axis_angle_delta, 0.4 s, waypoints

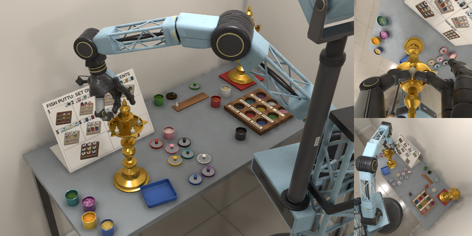R 432 668 319, -14 -16 -98, 77 -64 -1, 8, tips 0 -18 158, 30 94 176, 0 13 160, -30 94 176. Base. Camera -792 842 1284, 74 -25 -63, -32 -95 0

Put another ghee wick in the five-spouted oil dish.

position: -0.1 -0.4 -0.9; rotation: 0.78 0.52 -0.34 0.1; gripper: 0.0; thumb: 0.0 0.6 -0.3; index: 0.0 0.0 0.0; middle: 0.0 -0.8 -0.4; ring: 0.0 0.0 0.0
base: 0.0 0.0 0.0
